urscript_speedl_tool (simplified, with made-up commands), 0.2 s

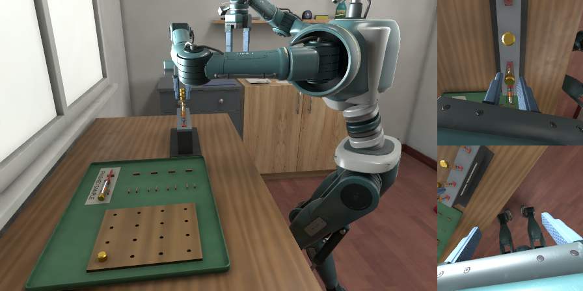R 71 111 1210, 0 100 0, 55 0 84, 110. L -127 256 1099, 0 100 0, 99 0 -13, 27. Base. Camera 442, 0 38 93, 100 0 0

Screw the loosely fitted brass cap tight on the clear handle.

right: speedl(in_tool([0.000, 0.000, 0.000, 0.00, 0.00, 0.00]), a=5)
right: rq_move(0)
left: speedl(in_tool([0.001, -0.001, -0.002, -0.02, 0.00, -0.01]), a=5)
left: rq_move(193)
set_base([0.000, 0.000, 0.00])
